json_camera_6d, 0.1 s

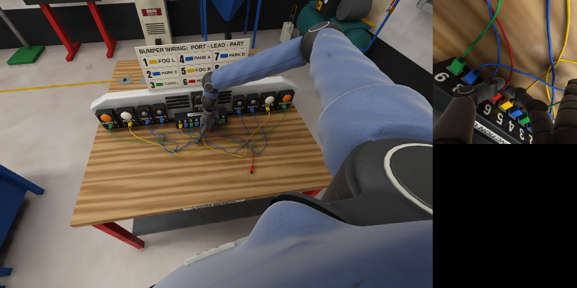R -41 -98 1146, -4 42 91, -66 68 -34, 57, tips 0 -12 176, 15 125 157, -15 11 178. Base. Head -30 53. Camera 1752, 0 -60 -80
{"arm": {"position": [-0.041, -0.098, 1.146], "rotation": [0.753, 0.608, -0.250, -0.657, 0.675, -0.335], "gripper": 0.057, "thumb": [0.000, -0.012, 0.176], "index": [0.015, 0.125, 0.157], "middle": [-0.015, 0.011, 0.178]}, "base": [0.000, 0.000, 0.000], "head": [-0.532, 0.918]}

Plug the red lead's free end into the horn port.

{"arm": {"position": [-0.043, -0.101, 1.147], "rotation": [0.753, 0.608, -0.251, -0.657, 0.675, -0.335], "gripper": 0.057, "thumb": [0.000, -0.011, 0.177], "index": [0.015, 0.126, 0.156], "middle": [-0.015, 0.010, 0.178]}, "base": [0.000, 0.000, 0.000], "head": [-0.531, 0.918]}
